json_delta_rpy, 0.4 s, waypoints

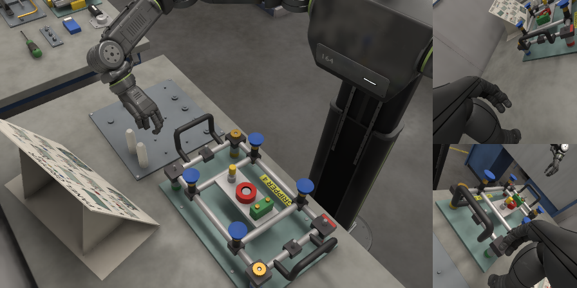R 495 -316 173, -1 1 -100, -13 99 1, 36, tips 12 15 104, 20 64 105, 5 64 105, -8 34 56, -17 33 50. L 435 507 235, 0 0 -100, -64 77 0, 32, tips 12 -17 104, 20 -61 106, 5 -62 105, -8 -34 55, -18 -33 50. Base. Camera 891 315 943, -47 -46 -76, -71 70 1

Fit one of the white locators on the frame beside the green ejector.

{"right": {"position": {"x": 22.1, "y": -27.4, "z": -55.5}, "rotation": {"roll": -0.5, "pitch": -0.5, "yaw": -6.4}, "thumb": {"thumb_x": -0.1, "thumb_y": -0.3, "thumb_z": 0.0}, "index": {"index_x": 0.0, "index_y": 0.3, "index_z": 0.0}, "middle": {"middle_x": 0.0, "middle_y": 0.5, "middle_z": -0.1}, "ring": {"ring_x": -0.1, "ring_y": -0.7, "ring_z": -0.5}, "little": {"little_x": 0.3, "little_y": 0.0, "little_z": 0.0}}, "left": {"position": {"x": -0.1, "y": -0.1, "z": -0.2}}, "base": {"forward": 0.0, "left": -0.1, "turn_left": 0.0}}
